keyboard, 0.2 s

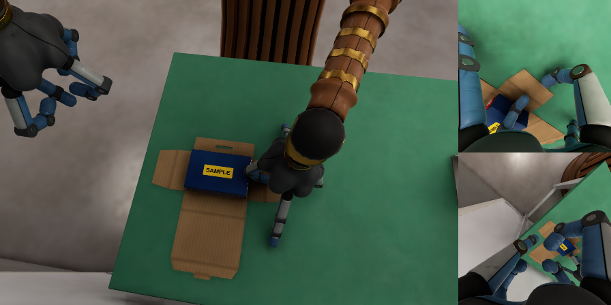R -301 444 289, 0 100 0, 99 0 -16, 15, tips 0 0 179, 34 0 132, 0 34 132, -34 0 132. L 97 702 206, -9 100 2, 98 9 -15, 42, tips 0 32 163, 144 0 159, 0 -30 162, -142 0 161. Base. Camera 708, -3 93 38, 100 3 0

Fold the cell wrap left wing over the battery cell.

L> f1
